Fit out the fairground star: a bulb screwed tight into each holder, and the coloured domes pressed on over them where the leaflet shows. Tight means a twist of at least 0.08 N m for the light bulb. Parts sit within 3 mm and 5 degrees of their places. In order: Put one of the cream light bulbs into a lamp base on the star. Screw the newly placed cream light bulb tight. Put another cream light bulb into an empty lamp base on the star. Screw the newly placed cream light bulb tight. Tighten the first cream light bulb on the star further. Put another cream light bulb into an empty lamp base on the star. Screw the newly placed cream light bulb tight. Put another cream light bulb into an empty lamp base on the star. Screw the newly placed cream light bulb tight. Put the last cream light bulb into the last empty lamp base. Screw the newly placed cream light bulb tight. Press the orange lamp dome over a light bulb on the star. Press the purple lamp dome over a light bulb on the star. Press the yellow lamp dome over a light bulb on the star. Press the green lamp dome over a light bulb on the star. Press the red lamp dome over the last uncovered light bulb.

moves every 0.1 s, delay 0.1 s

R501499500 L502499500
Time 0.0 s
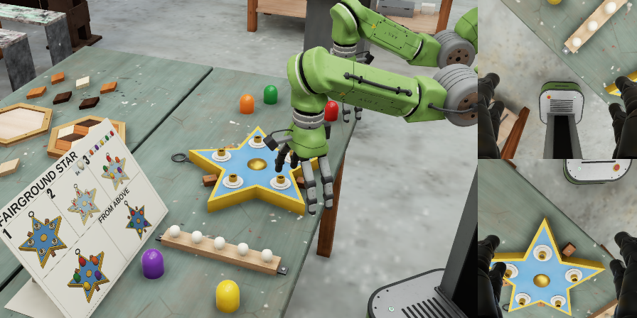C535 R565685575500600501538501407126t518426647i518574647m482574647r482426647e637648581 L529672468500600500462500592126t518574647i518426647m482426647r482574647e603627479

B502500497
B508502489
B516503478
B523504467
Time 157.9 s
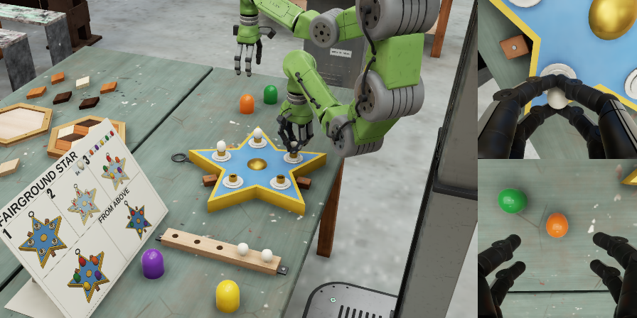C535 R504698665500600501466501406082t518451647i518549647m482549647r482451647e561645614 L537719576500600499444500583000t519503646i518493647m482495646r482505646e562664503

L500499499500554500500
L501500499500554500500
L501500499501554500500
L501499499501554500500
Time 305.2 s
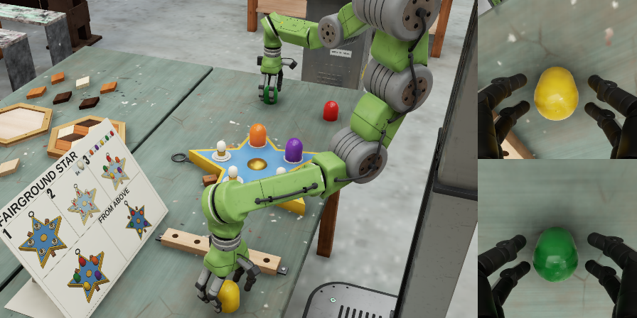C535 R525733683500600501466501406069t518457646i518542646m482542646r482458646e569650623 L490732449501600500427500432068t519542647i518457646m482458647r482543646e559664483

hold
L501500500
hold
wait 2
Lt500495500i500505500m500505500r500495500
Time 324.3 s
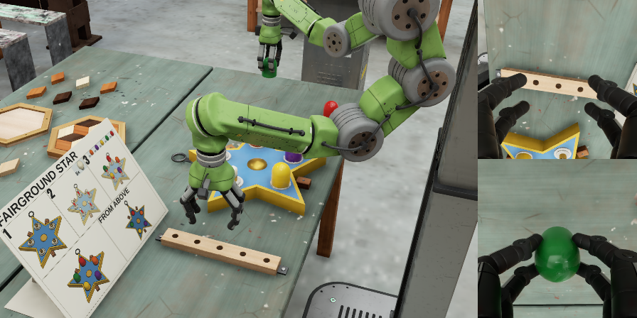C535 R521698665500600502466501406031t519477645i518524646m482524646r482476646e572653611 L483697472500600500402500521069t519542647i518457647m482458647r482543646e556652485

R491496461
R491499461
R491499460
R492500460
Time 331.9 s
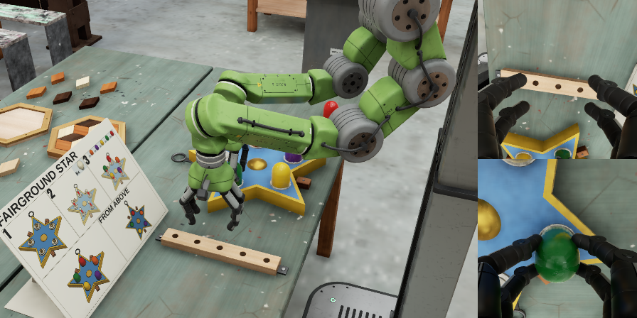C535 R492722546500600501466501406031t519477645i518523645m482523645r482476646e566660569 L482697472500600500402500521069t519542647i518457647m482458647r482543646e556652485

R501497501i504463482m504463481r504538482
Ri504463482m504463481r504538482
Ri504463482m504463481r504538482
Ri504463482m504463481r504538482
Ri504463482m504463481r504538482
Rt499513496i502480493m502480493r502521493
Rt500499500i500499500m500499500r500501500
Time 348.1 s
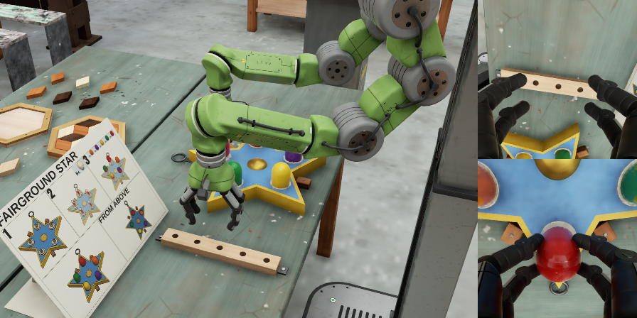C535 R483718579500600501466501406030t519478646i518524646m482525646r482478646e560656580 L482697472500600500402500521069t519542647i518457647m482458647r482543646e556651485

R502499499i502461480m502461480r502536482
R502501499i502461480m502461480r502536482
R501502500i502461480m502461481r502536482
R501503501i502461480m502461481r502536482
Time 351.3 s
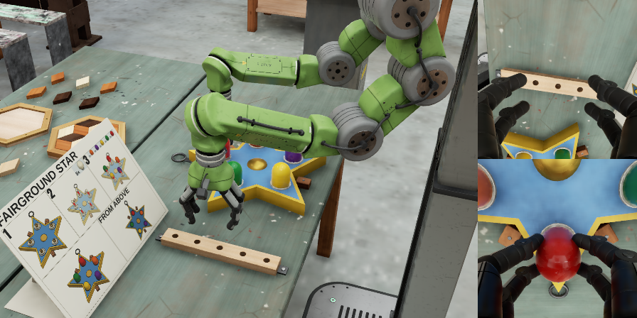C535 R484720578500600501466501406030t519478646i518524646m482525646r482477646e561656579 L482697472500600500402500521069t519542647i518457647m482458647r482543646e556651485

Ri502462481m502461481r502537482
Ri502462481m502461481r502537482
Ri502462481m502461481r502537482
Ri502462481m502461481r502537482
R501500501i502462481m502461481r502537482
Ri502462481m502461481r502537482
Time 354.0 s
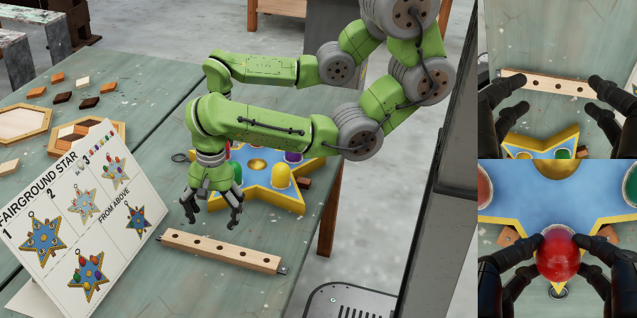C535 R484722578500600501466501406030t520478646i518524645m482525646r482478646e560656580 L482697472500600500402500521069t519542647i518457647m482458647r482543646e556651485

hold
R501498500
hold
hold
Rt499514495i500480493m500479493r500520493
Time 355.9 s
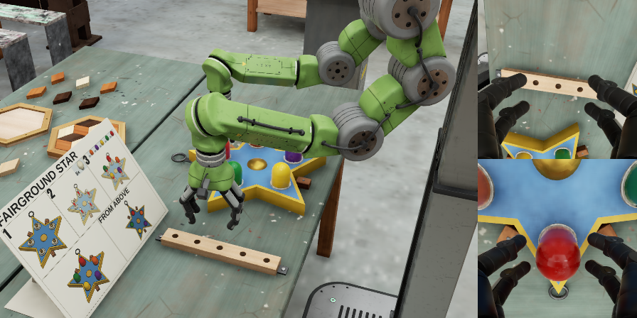C535 R484721578500600501466501406069t518457646i518542646m482542646r482458646e560656579 L482697472500600500402500521069t519542647i518457647m482458647r482543646e556651485

R502496501
R501493500
R501491500
R501487501
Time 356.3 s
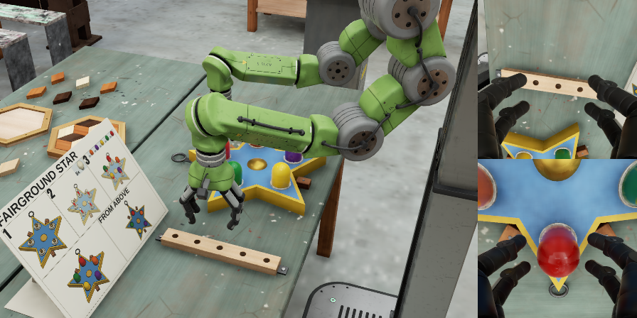C535 R484719578500600501466501406069t518457646i518542646m482542646r482458646e561656579 L482697472500600500402500521069t519542647i518457647m482458647r482543646e556651485

R501484501
R501480500
R501478500500498500500
R502477501500495500500
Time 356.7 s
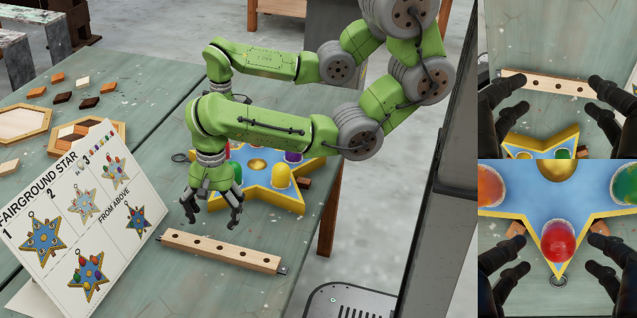C535 R484710578500600501467501405069t518457646i518542646m482542646r482458646e560655580 L482697472500600500402500521069t519542647i518457647m482458647r482543646e556651485

R503476503500492500500
R504477505500488499500
R504478508500484499500i500501500m500501500r500499500
R505479511500482500500
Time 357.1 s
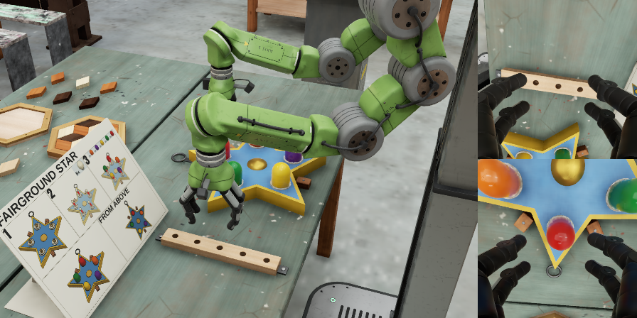C535 R485700581500600501485501401069t518457646i518542646m482542646r482458646e560653580 L482697472500600500402500521069t519542647i518457647m482458647r482543646e556651485

R507482514500482500500t500498500i500503500m500503500r500497500
R508485517500482499500t500497500i500503500m500503500r500497500
R508488519500482499500
R509491520501482500500t500495500i500504500m500504500r500496500
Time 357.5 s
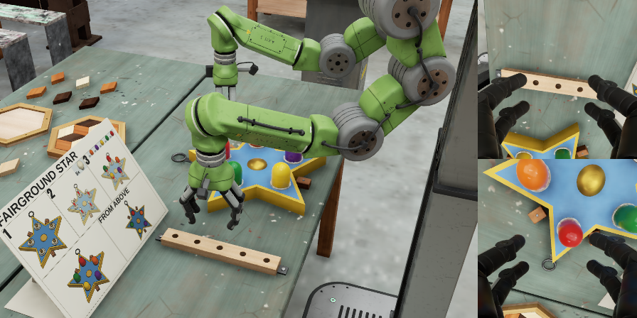C535 R487694588499600500512500401074t518455646i518545646m482545646r482455647e561651583 L482697472500600500402500521069t519542647i518457647m482458647r482543646e556651485

R510494520501482500500t500498500i500502500m500502500r500498500
R510496522500482499500t500494500i500506500m500506500r500494500
R510497522500482499500t500499500i500502500m500502500r500498500
R510498521500482500500t500494500i500507500m500507500r500493500
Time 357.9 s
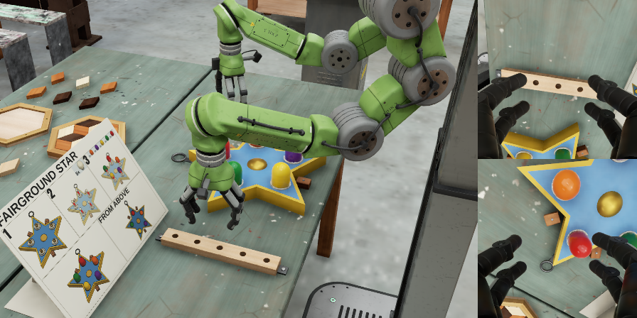C535 R491692597500600500539501408083t518450646i518549646m482549646r482451647e564650586 L482697472500600500402500521069t519542647i518457647m482458647r482543646e556651485

R510500521500482500500t500499500i500502500m500502500r500498500
R510500522500483500500t500493500i500507500m500507500r500493500
R510500522501482500500t500499500i500501500m500501500r500499500
R510499521501482500500t500494500i500506500m500506500r500494500
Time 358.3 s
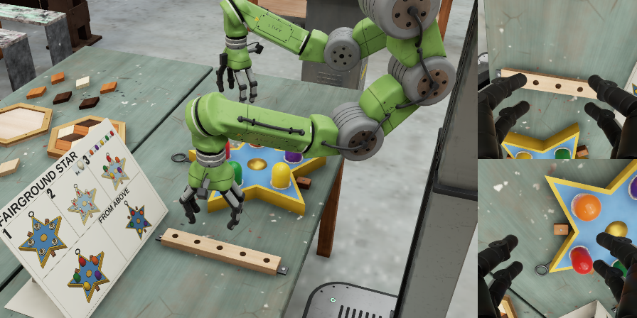C535 R496692608499600500565501424093t518446646i518554646m482554647r482446647e567650588 L482697472500600500402500521069t519542647i518457647m482458647r482543646e556651485

R510499521500482500500t500499500i500501500m500501500r500499500
R510499521500482500500t500494500i500506500m500506500r500494500
R510500521500483500500t500499500i500501500m500501500r500499500
R510500522501483500500t500494500i500506500m500506500r500494500
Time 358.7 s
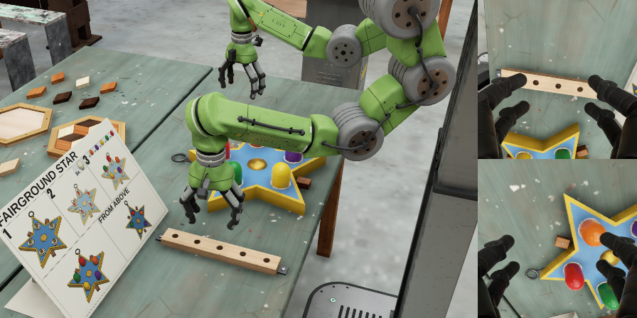C535 R499692616499600500581500442101t518442646i518558647m482558647r482442647e569648591 L482697472500600500402500521069t519542647i518457647m482458647r482543646e556651485

R510500522501482500500t500499500i500501500m500501500r500499500
R510499522500482500500t500494500i500507500m500507500r500493500
R510499521500482500500t500499500i500501500m500501500r500499500
R510499521501483500500t500494500i500506500m500507500r500493500
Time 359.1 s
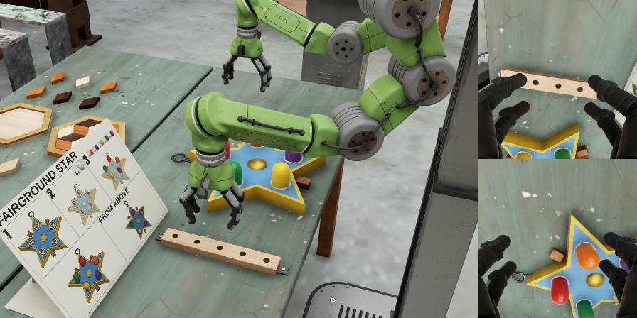C535 R503692627499600500595501470109t518437647i518563647m482562647r482438647e571647594 L482697472500600500402500521069t519542647i518457647m482458647r482543646e556651485

R510499520501485500500t500499500i500501500m500501500r500499500
R509499518500488500500t500494500i500507500m500507500r500493500
R508500515500492500500t500499500i500501500m500501500r500499500
R507499512500496500500t500494500i500506500m500506500r500494500
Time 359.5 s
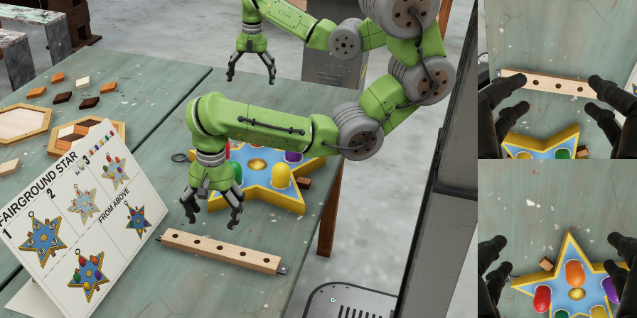C535 R506692634499600500599501485119t518432647i518568647m482568647r482432647e572646597 L482697472500600500402500521069t519542647i518457647m482458647r482543646e556651485

R506500509500498500500t500499500i500501500m500501500r500499500
R504500506t500494500i500506500m500506500r500494500
R502499504i500504500
hold
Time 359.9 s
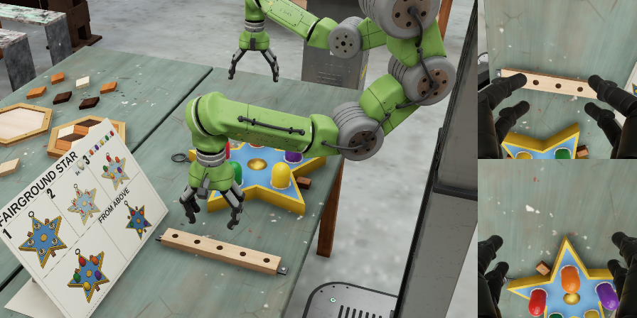C535 R508692637499600499599501487126t518427647i518573647m482573647r482427647e572645598 L482697472500600500402500521069t519542647i518457647m482458647r482543646e556651485

hold
hold
hold
hold
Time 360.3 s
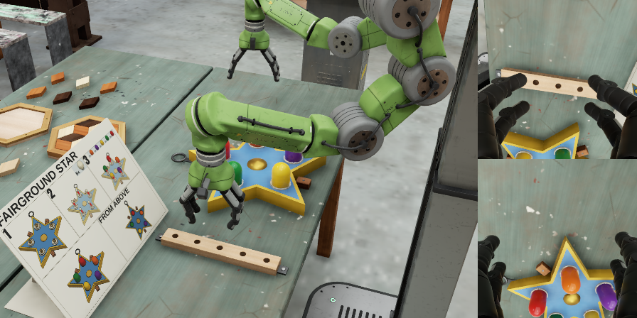C535 R508692637499600500599501486126t518426647i518574647m482574647r482426647e572645598 L482697472500600500402500521069t519542647i518457647m482458647r482543646e556651485

hold
hold
hold
hold
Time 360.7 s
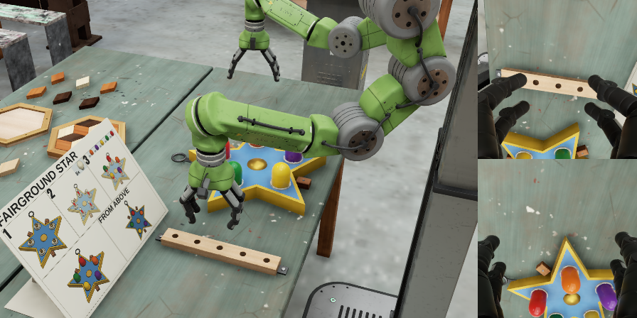C535 R508692637499600500599501486126t518426647i518574647m482574647r482426647e572645598 L482697472500600500402500521069t519542647i518457647m482458647r482543646e556651485

done
